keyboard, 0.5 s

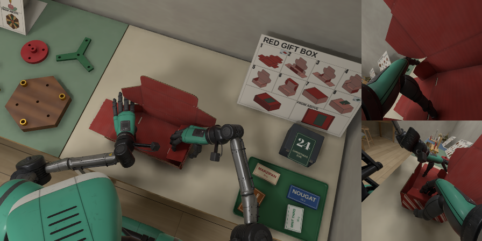R 39 1164 382, -25 94 -22, -90 -14 41, 54, tips 15 16 125, 21 81 125, 5 88 125, -11 88 121, -28 81 109. L -157 1185 518, -3 88 47, 8 47 -88, 96, tips 17 32 114, 22 -114 121, 4 -154 101, -17 -145 98, -39 -123 85. Base. Camera 1226, 2 92 40, 100 -2 0

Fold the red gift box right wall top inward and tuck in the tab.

R> a5 r24 w10 i4 j3 x5 thumb 0 -3 0 index 0 3 0 middle -1 -5 -1 ring 0 -3 0 little 0 4 0 L> d2 r13 k2 l1 thumb 3 -2 1 index 1 4 2 middle 0 -1 0
